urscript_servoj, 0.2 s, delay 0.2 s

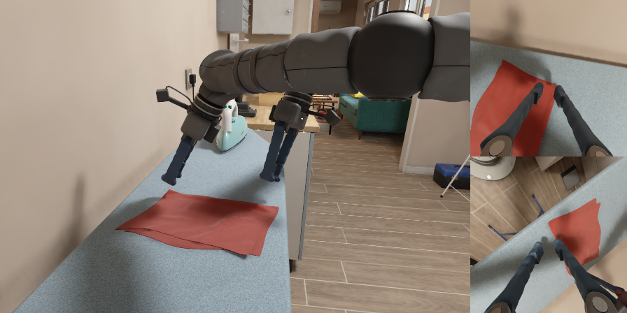R joints 81 27 -84 98 -129 84 -119, 575 1 947, 23 32 -92, 21 91 36, 25. L joints 90 5 -102 48 -126 76 -144, 789 61 944, 46 5 -89, 14 -99 1, 25. Camera 479 666 1223, 25 -91 -33, -96 -27 2
servoj([1.4081, 0.4712, -1.4654, 1.7099, -2.2507, 1.4685, -2.0684]) # right
rq_move(203) # right
servoj([1.5731, 0.0926, -1.7760, 0.8342, -2.1988, 1.3192, -2.5186]) # left
rq_move(204) # left

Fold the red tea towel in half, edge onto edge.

servoj([1.3868, 0.4234, -1.3831, 1.5530, -2.1701, 1.5325, -1.8714]) # right
servoj([1.5463, 0.4228, -1.5969, 0.9695, -2.0130, 1.4035, -2.4510]) # left
